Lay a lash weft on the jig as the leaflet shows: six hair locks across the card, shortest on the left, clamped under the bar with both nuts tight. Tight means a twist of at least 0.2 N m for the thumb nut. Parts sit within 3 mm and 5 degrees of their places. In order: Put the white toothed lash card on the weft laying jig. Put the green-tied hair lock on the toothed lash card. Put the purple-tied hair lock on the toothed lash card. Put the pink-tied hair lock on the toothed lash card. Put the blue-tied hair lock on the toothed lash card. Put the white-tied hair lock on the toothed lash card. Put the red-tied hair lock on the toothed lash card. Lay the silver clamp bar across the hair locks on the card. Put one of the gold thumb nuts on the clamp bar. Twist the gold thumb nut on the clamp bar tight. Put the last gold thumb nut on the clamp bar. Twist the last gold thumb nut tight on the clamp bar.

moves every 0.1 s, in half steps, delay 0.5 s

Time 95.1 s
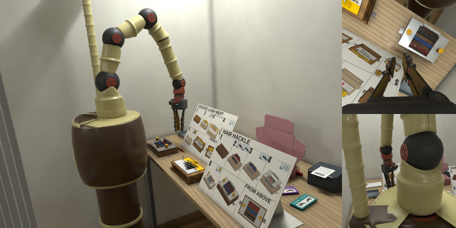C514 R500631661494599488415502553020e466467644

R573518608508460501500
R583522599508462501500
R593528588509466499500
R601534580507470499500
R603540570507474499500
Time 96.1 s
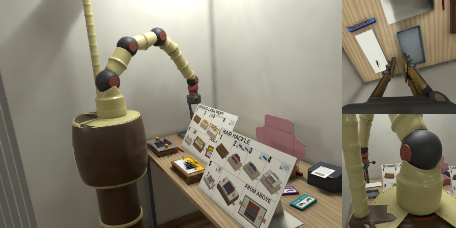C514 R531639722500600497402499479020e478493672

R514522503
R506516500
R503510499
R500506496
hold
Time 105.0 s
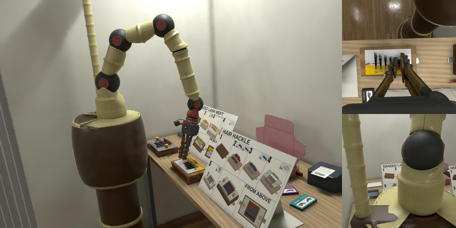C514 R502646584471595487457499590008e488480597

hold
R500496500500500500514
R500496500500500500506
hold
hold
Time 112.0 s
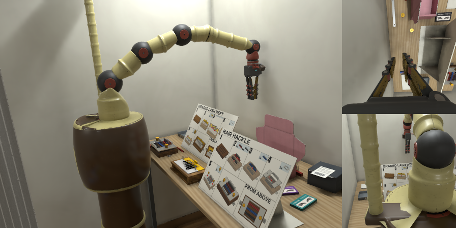C514 R612587641500600500409500458022e512492616

B511453499
B509463500
B506475500
B503488500
hold
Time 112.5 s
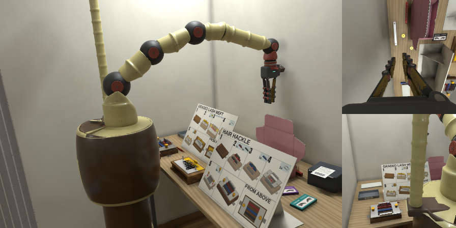C514 R626587611500600500409500458022e526491587

hold
hold
hold
hold
hold
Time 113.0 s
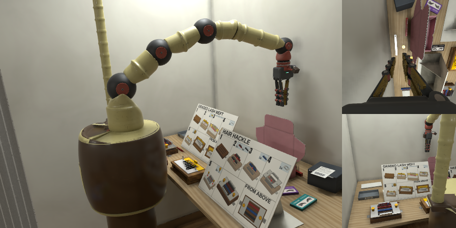C514 R634587594500600500409500458022e533491571

hold
hold
R495508496
R494526493
R492554492
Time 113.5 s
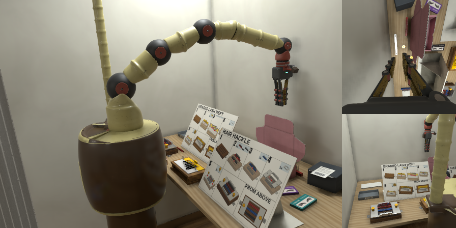C514 R634587595500600500409500458022e533492571

R492576494501500498500
R492602494502500496500
R492618492502500494500
R492630492502500494500
R500630496503500493500
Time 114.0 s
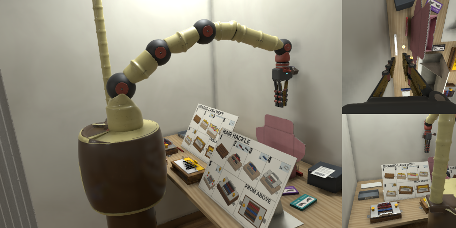C514 R633590595500600500409500458022e534492571

R516624504503500493500
R529616510503500493500
R530596512
R522576509
R511552505
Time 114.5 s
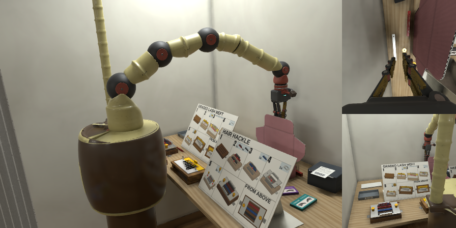C514 R632619594502600501409502458022e537503571

R504534502
R500520500
R499514497
R497510497
R499504497
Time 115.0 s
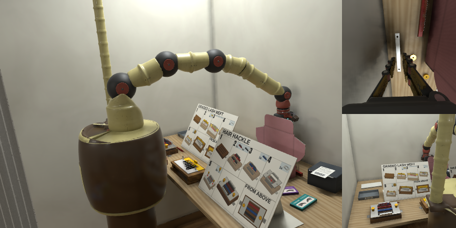C514 R638648597505600502410506458022e544527573

hold
hold
hold
hold
R496502498503500499500
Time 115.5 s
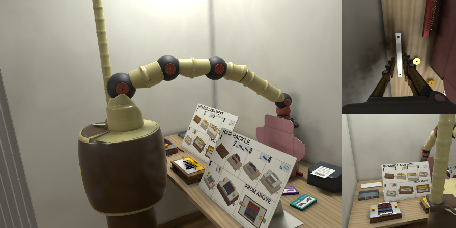C514 R639656597506600502410507458022e545534573

R494510500
R494516498
R496514498
R498510499
R498504499
R497500497
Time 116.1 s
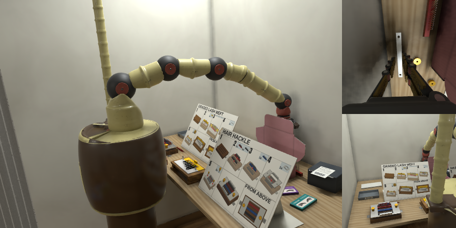C514 R639656597507600503410508458022e545534573

hold
hold
R496494498500500500478
hold
hold
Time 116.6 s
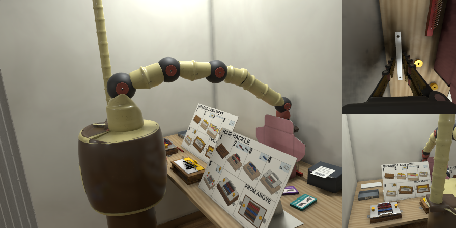C514 R639661597507600503410508458022e545538573

hold
hold
hold
hold
hold
hold
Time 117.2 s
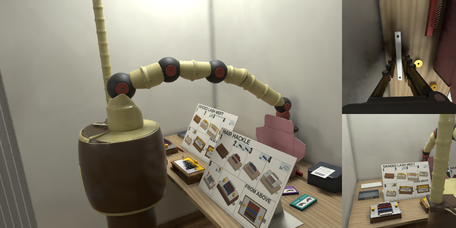C514 R639661597507600503410508458018e545538573

hold
R497484497
R497474497
R498468499
R496472498
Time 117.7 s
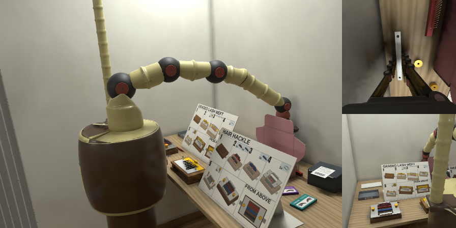C514 R639661597507600503410508458015e545538573

R496482498
hold
hold
hold
R497494497
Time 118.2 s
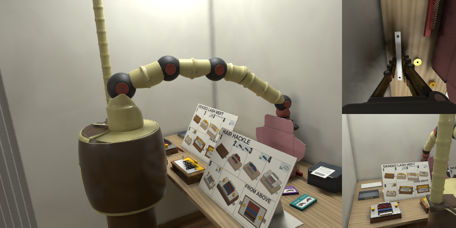C514 R639657597507600503410508458015e545534573

hold
R497494497
R497494497
hold
R497494497
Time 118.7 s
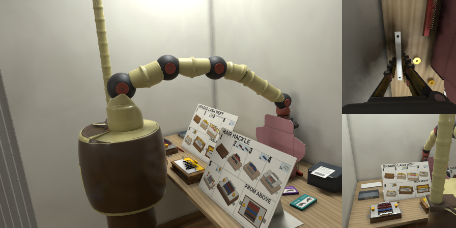C514 R639655597507600503410507458015e545533573

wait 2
R493484501
R490468504
R479444513
R467426523
R451406536
R437394543
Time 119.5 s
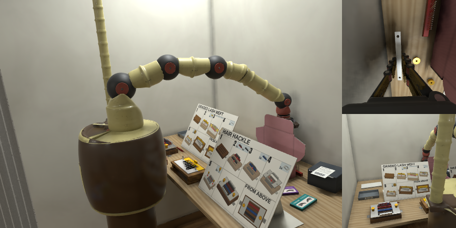C514 R639655597507600503410507458015e544532573

R428392548
R425396547498500504500
R422398543
R419400540500500506500
R412402535
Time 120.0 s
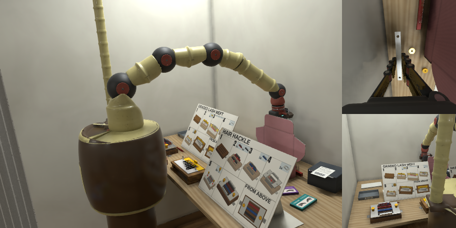C514 R632640603508600504410508458015e539514576

R405406530
R399410519500500504500
R392414510
R384426498498500506500
R379444485498500506500
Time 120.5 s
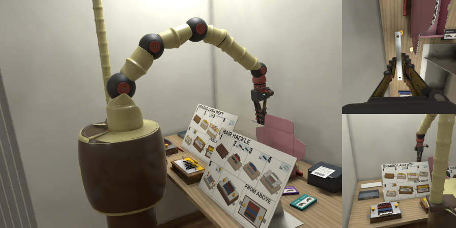C514 R612613615507600503410508458015e524486581

R375472468
R375500453500500506500
R384528441
R395550435498502506500
R404566434
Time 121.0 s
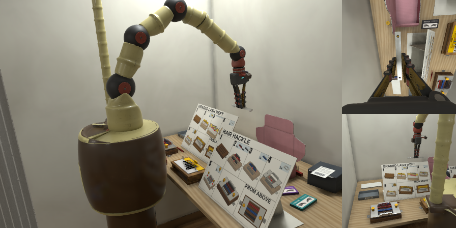C514 R584591620506600503410506458015e501462579

R408570434498500504500
R409574432
R411574433499500502500
R411576433
R411576433
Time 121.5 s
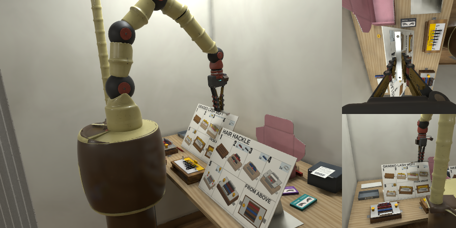C514 R553593608503600502409504458015e483451571

R414576435
R423574440499500502500
R438566451e543538507
R452556463
R469542476
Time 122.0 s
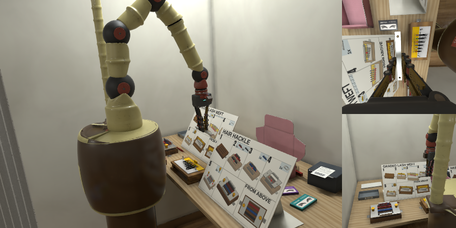C514 R529614591501600502409502458015e481453568

R478532485
R489520491
R493514495
R499508497
R499504497
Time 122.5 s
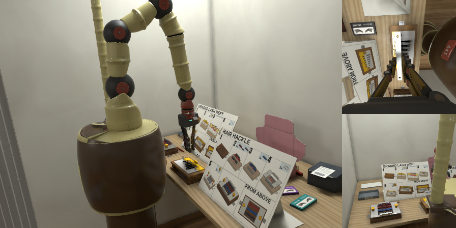C514 R510634577500600501409501458015e489462568

hold
hold
hold
hold
hold
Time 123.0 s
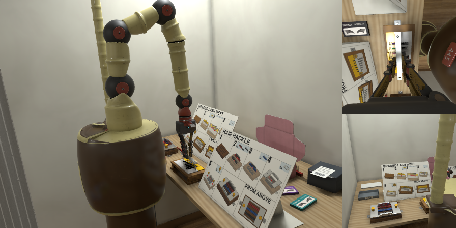C514 R508641575500600501409501458015e491468568

R500500500
hold
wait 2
R499502497
R499506497
R499508497
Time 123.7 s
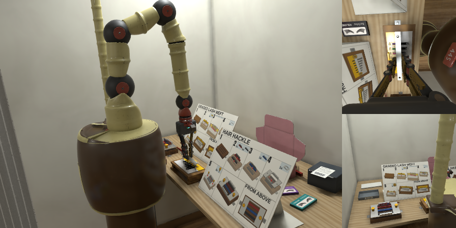C514 R508641575500600501409501458015e492468568

R499506497
R499504497
hold
R498500499
hold
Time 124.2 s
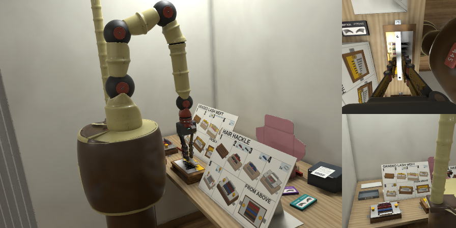C514 R508642576500600501409501458015e492469568

hold
hold
R501500498495500507500
R504504500492500514500
R504512502
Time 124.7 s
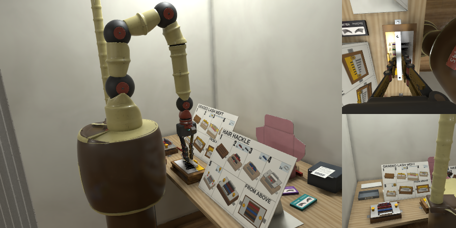C514 R508644576500600501409501458015e493471569

R501514498
R499512497503500493500e500516500
R497514497505500487500
R496510498505500489500
R498504499503500493500
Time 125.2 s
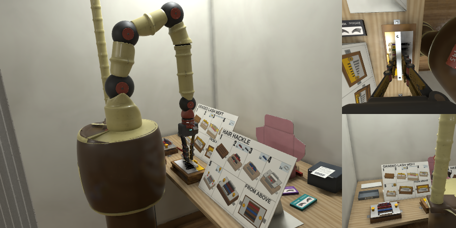C514 R508645576493600497409493459015e500471572

R499502497
hold
hold
R499502497500500500514
R499502497500500500510
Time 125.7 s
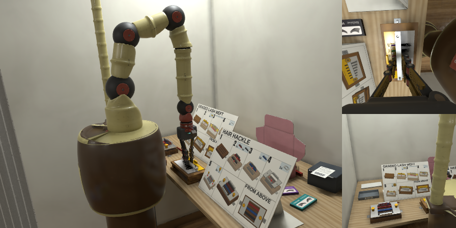C514 R508649576500600500409500458015e501475572

hold
hold
hold
hold
R496496498
hold
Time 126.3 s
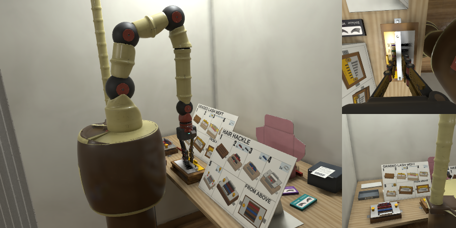C514 R508649576501600500409501458015e501475572

hold
hold
R499486497e503490499
R501472498
R512450503
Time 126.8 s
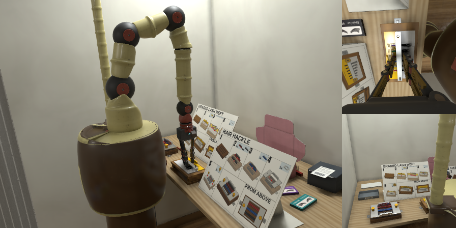C514 R508649575500600500409500458025e501475572

R519440506
R516454504
hold
R501496498
hold
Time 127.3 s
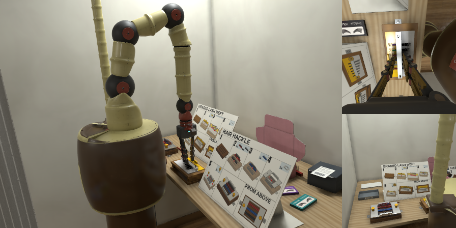C514 R508645576500600500409500458025e500472572

hold
hold
hold
hold
hold
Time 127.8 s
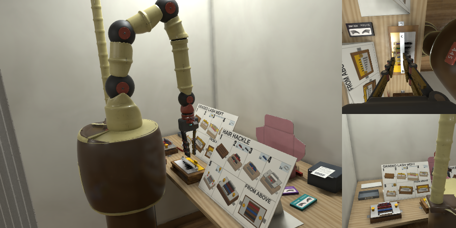C514 R511638577501600500409501458025e495465570

hold
R501496498502500501514
R514480503
R529458510
R540448512
R544446514
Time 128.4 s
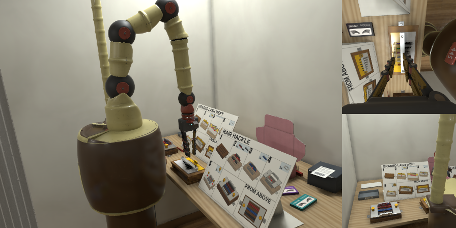C514 R511638577500600500409500458025e495465570

R564430522
R583412530
R593404532
R591406531
R593410532
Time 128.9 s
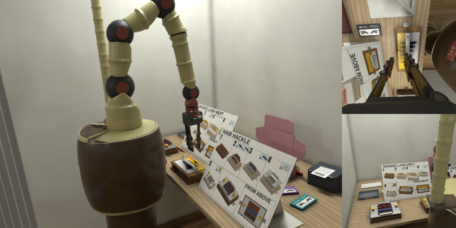C514 R518630579500600501409501458035e491461568

R597414531
R604420532
R607428533
R615446536
R620468539
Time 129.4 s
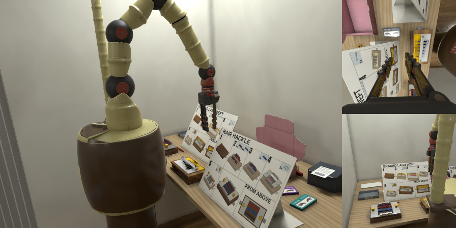C514 R541607587500600501409500458039e485451565

R624498540
R623522538
R621542532
R616554528
R610566521
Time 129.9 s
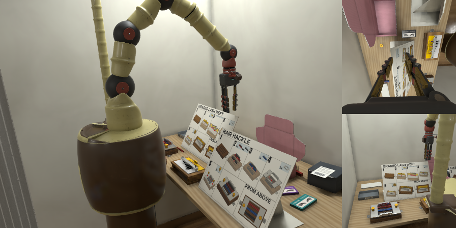C514 R570589597500600501409500458039e492452567

R603576517
R596588507
R588600497
R567612480
R543618464
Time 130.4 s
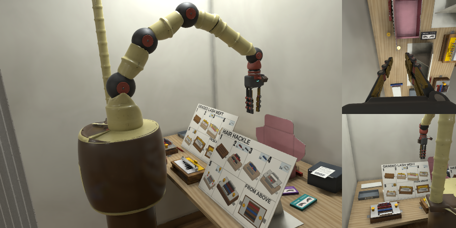C514 R604598607499600500409499458039e516472575

R512618449
R491610442500500496500
R480594449
R481574462
R486554477
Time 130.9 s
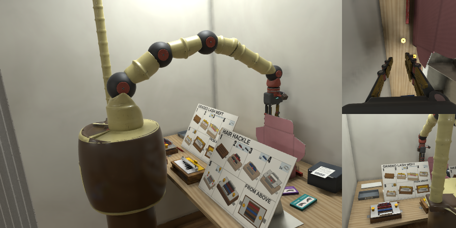C514 R627624606498600500409499458039e536503578

R490538487
R492526494
R495518496
R499510497
R499504497
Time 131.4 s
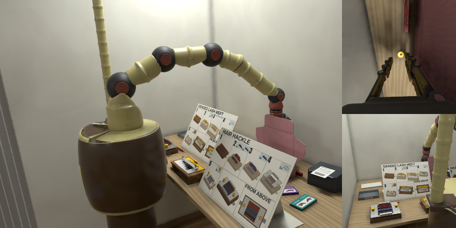C514 R625649595500600500409500458039e541518573

hold
hold
hold
hold
Re517496505
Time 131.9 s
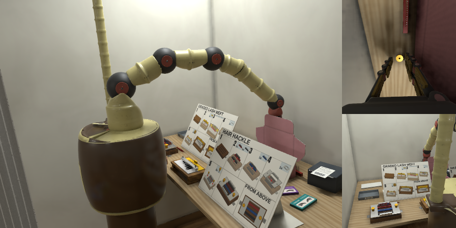C514 R625656594500600500409500458039e542522573

R496496498
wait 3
R496504500
R493512501
R493518501500498500500
R496518498
R497514497
R499506497
R498500499
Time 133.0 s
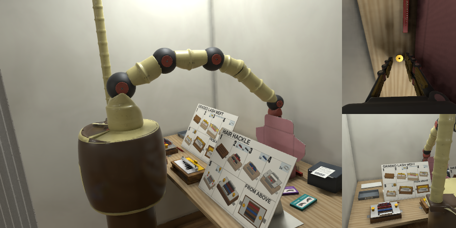C514 R624657594500600500409500458039e542523573

R496498498
R497496497501500498461
R497496497
hold
hold
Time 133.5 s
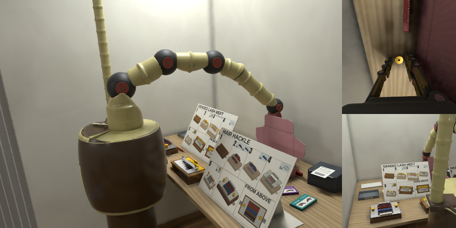C514 R624661594500600500409500458039e542526574

hold
hold
hold
hold
hold
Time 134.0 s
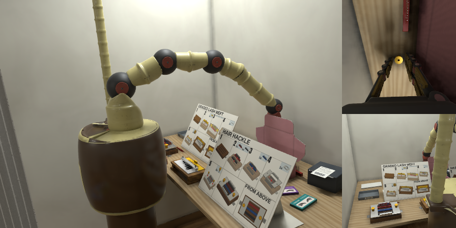C514 R623662594501600500409501458039e542526574

hold
hold
hold
R498484499
R498474499
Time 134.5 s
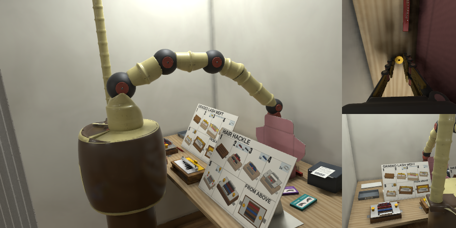C514 R624662594501600500409501458024e542526574

R499468497
R497474497
R497482497
hold
hold
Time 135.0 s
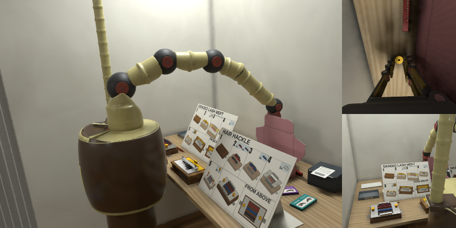C514 R624660595501600500409501458023e542525574

hold
R500484500
R500466504
R503442519
R502422531499498502500
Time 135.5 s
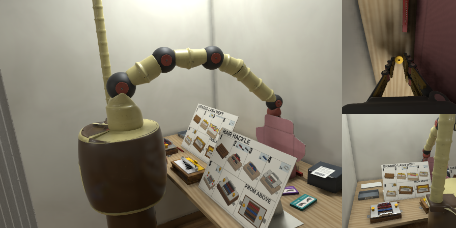C514 R624656594501600500409501458023e541521573

R499398545499492502500
R488384551501488503500
R470376542502486501500
R451374525500482500500
R433378505499478502500
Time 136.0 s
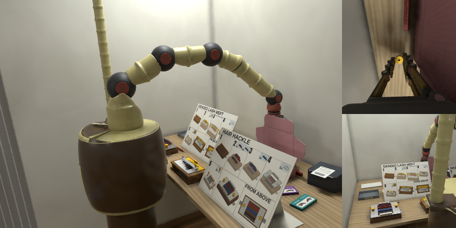C514 R624648597501600500410501457023e540517574

R422386490499476502500
R411398479501474503500
R402406470500472504500
R395418461498470504500
R389432454498468504500
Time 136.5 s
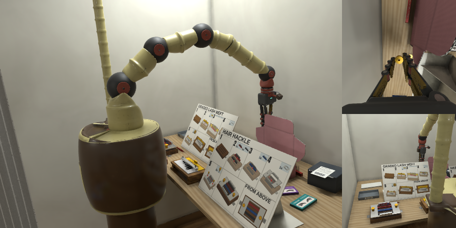C514 R617617608502600500416502446023e531495578

R383456448498468504500
R381480442498468504500
R382514439498468504500
R387538438498468504500
R391560438499470502500
